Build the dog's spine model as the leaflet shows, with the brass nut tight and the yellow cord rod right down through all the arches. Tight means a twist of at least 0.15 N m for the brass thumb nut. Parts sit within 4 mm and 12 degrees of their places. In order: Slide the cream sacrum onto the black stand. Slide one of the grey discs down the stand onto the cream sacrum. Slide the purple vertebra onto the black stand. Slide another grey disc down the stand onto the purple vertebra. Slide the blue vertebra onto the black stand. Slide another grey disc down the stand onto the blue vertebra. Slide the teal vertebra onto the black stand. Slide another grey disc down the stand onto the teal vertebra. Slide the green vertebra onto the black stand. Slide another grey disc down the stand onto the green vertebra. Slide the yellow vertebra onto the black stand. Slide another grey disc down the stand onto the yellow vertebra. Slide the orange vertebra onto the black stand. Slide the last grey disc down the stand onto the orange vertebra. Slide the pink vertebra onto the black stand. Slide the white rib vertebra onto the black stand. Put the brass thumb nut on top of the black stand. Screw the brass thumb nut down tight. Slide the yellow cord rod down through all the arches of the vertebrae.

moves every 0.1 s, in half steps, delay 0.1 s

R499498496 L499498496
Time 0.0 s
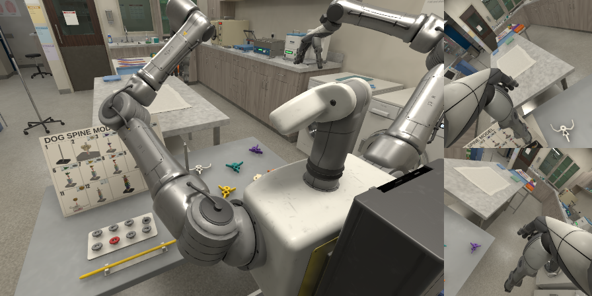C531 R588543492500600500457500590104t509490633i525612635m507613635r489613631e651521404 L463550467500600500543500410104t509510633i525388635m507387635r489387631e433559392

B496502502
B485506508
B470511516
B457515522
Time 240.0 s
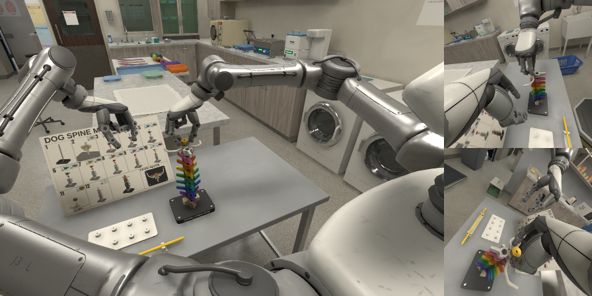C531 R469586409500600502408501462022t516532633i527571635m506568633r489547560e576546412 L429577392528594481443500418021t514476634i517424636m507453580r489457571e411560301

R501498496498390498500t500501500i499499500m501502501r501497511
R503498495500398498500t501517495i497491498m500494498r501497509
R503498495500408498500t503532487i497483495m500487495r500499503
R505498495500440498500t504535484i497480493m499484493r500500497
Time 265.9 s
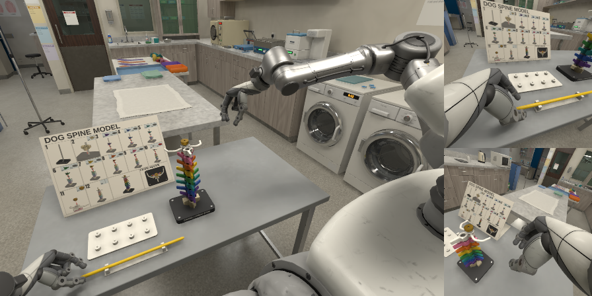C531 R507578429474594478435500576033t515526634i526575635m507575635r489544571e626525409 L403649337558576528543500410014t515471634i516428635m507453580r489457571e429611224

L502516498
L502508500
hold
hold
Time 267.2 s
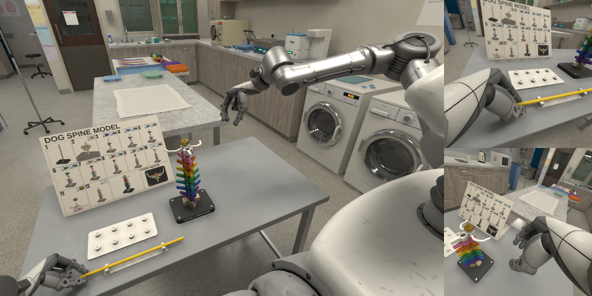C531 R507578429474594478435500576033t515526634i526575635m507575635r489544571e626525409 L403653337558577528543500410000t517462634i517438636m507453580r489457571e430613224

Lt501494498i501507497
Lt502478491i504522490m500500497r500500497
Lt504465482i507534480
Lt505462479i508537477m500500496r500500497
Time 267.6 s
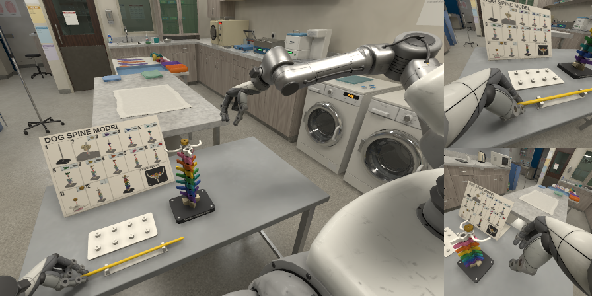C531 R507578429474594478435500576033t515526634i526575635m507575635r489544571e626525409 L403653337558577528543500410000t517459634i517441635m507453578r489456569e430613224

Lt504463480m500500497r500500497
Lt504463480i508538477m500500497r500500497
Lt504464480m500500497r500500497
Lt504464480m500500497r500499497
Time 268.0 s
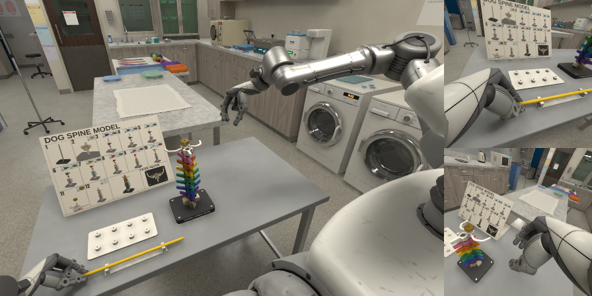C531 R507578429474594478435500576033t515526634i526575635m507575635r489544571e626525409 L403653337558577528543500410000t517458633i518440635m507452574r489456565e430613224

Lt504464481m500500497r500499497
Lt504464481m500500497r500499497
Lt504464481m500500497
Lt504464481m500500497r500499498
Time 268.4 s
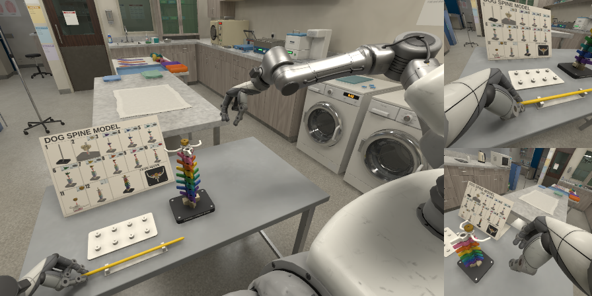C531 R507578429474594478435500576033t515526634i526575635m507575635r489544571e626525409 L403653337558577528543500410000t517458633i518440635m507452570r489455562e430613224

Lt504464481m500499498
L502498498t504464481r500498499
Lt504464481
Lt504464481
Lt504464480
Lt504464480
L502490500t504464481
L502478500t504464481
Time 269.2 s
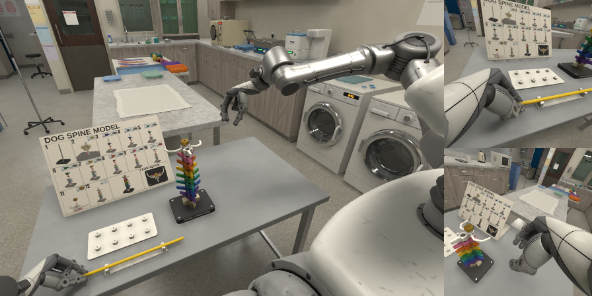C531 R507578429474594478435500576033t515526634i526575635m507575635r489544571e626525409 L403653337558576528543500410000t517458633i518440635m507451568r489453560e430613224

L502464498t504464481
L504458497t504464480
L504458499t504464480
L502462500t504464481
